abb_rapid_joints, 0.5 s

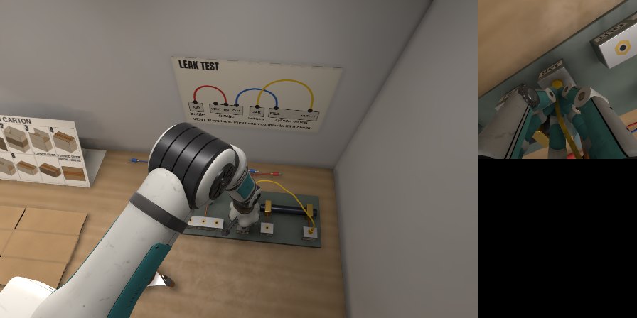R joints 11 69 94 2 17 -32, 553 -92 103, 1 1 -100, 95 32 1, 0, tips 0 -10 147, 10 -3 148, 5 6 149, -3 5 150, -7 -2 147. Torso joints 955. Base. Camera 235 -199 1069, 49 19 -85, 37 -93 0
MoveAbsJ [11.0,69.4,93.5,2.0,16.7,-31.8], vmax, fine, tool0;
g_MoveTo 0.2;
Set_thumb [0.0,-10.5,147.3];
Set_index [10.4,-3.2,147.6];
Set_middle [5.0,6.0,148.8];
Set_ring [-3.5,5.0,149.6];
Set_little [-7.3,-2.4,146.8];
Set_torso [954.5];
Set_base [0.0,0.0,0.0];

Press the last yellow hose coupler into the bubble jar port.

MoveAbsJ [10.9,69.4,94.0,1.0,16.5,-30.7], vmax, fine, tool0;
g_MoveTo 46.9;
Set_thumb [0.0,17.0,126.3];
Set_index [-26.1,8.4,114.1];
Set_middle [-19.0,-25.5,113.8];
Set_ring [20.1,-28.0,113.6];
Set_little [24.7,8.1,114.8];
Set_torso [953.6];
Set_base [0.1,0.0,0.0];
